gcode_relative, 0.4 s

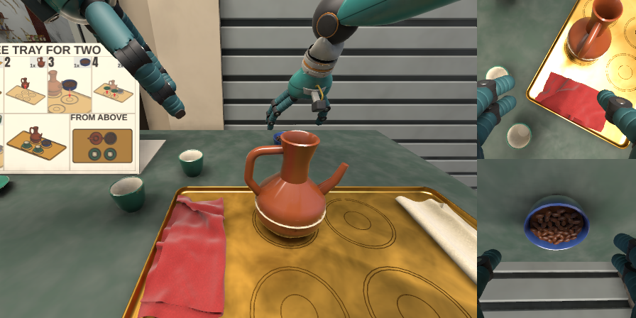R 690 -147 91, 47 4 -88, -8 100 0, 115, tips 0 -67 146, 12 66 147, -12 66 147. L 442 88 210, 21 -46 -86, -91 -42 0, 84, tips 0 51 145, 12 -50 147, -12 -50 147. Base. Head 0 30. Camera 199 0 260, 87 0 -50, 0 -100 0

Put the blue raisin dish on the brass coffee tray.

T1 G91 G1 X2.6 Y0.6 Z-6.5 A0.0 B0.0 C0.0 S115.0
T2 G91 G1 X0.0 Y0.0 Z0.0 A0.0 B0.0 C0.0 S83.9
